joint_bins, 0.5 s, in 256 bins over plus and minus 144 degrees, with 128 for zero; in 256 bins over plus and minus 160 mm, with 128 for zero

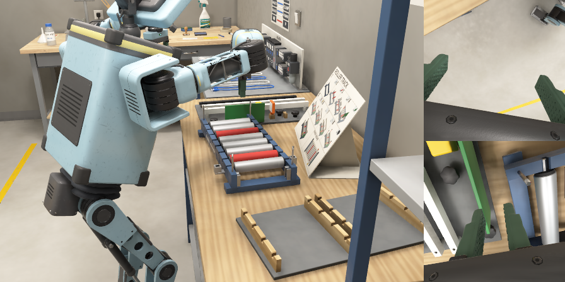R joints 121 7 -98 68 -78 87 87, 558 -11 153, -1 0 -100, -46 -89 1, 24. L joints 123 69 -74 123 109 -110 -11, 370 328 265, 0 0 -100, -93 -36 0, 110. Torso joints 447. Base. Camera -532 -1278 682, 54 74 -41, 80 -60 -2

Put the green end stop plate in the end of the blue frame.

126 123 127 118 127 127 124 56 128 128 128 128 128 128 128 255 128 128 128 128
